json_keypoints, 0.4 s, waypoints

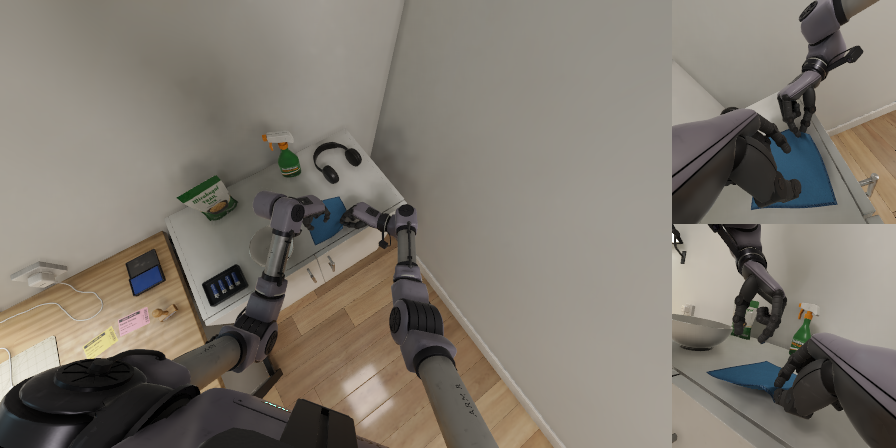R 520 77 89, -17 62 -77, 42 75 51, 0, tips 15 40 123, 21 53 124, 5 45 63, -12 43 56, -28 41 51. L 470 159 146, -11 -12 -99, -84 55 2, 23, tips 15 -20 124, 23 -72 126, 5 -44 74, -11 -40 66, -27 -38 60. Base. Camera 214 16 870, 35 11 -93, 29 -96 0
{"right": {"points": [540.5, 3.0, 180.4, 516.1, 70.0, 83.4, 524.5, 85.0, 93.7], "thumb": [15.0, 40.1, 122.7], "index": [21.0, 53.4, 123.7], "middle": [5.0, 44.7, 62.7], "ring": [-11.7, 42.6, 56.3], "little": [-27.8, 40.5, 51.2]}, "left": {"points": [482.4, 173.2, 264.3, 451.9, 170.5, 146.3, 487.7, 147.2, 145.3], "thumb": [15.3, -20.4, 124.5], "index": [22.8, -72.4, 125.5], "middle": [5.0, -43.8, 73.9], "ring": [-11.3, -40.3, 66.0], "little": [-27.0, -37.5, 60.0]}, "base": [0.0, 0.0, 0.000]}

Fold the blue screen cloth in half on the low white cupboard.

{"right": {"points": [540.3, 2.7, 180.4, 515.9, 69.5, 83.2, 524.6, 84.9, 93.8], "thumb": [16.2, 44.8, 120.7], "index": [21.0, 48.6, 121.8], "middle": [5.0, 44.7, 62.6], "ring": [-11.6, 42.6, 56.2], "little": [-27.6, 40.6, 51.1]}, "left": {"points": [452.3, 156.5, 208.0, 423.0, 155.4, 89.7, 458.8, 132.1, 88.8], "thumb": [15.2, -20.0, 124.5], "index": [22.7, -72.1, 125.6], "middle": [5.0, -43.7, 74.7], "ring": [-11.2, -40.3, 65.9], "little": [-26.8, -37.3, 59.5]}}
